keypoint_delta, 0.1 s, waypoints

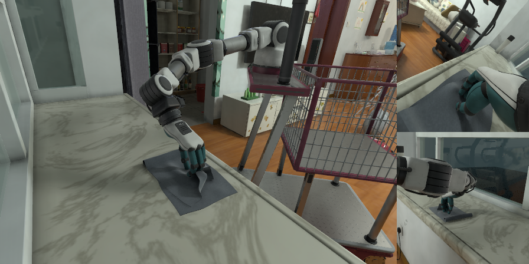R -5 343 515, 5 100 -4, 75 -7 -66, 18, tips 15 30 124, 21 63 125, 4 64 125, -12 64 121. Camera 1020, 2 41 91, 100 -4 0

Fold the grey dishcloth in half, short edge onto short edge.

R506502495490500508508498492t500492500i500508500m500508500r500507500
